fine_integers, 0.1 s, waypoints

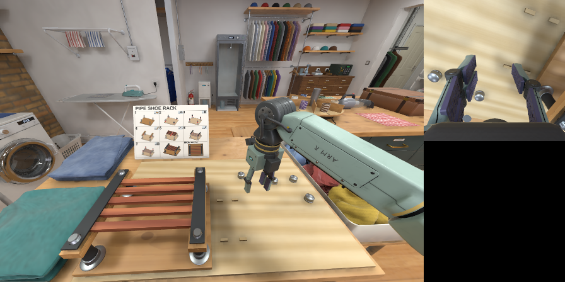R 498 -265 146, 0 1 -100, -2 100 1, 54. Base. Camera 241 -28 511, 81 -26 -52, -31 -95 0
49821,-26526,14631,-267,31388,161,5376,0,0,0

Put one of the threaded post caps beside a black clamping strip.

49032,-32159,13131,-1638,31379,33,5375,-48,-13,0
